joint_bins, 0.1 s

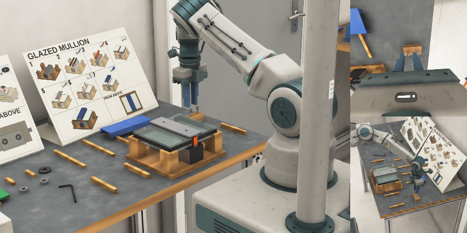R joints 3 64 -42 66 41 64 -46, 663 -253 920, 0 0 -100, 2 -100 0, 22. Torso joints 580. Base. Camera -608 947 1558, 70 -62 -36, -67 -74 -3

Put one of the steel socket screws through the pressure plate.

128 129 129 129 128 126 128 51 128 128 128 128
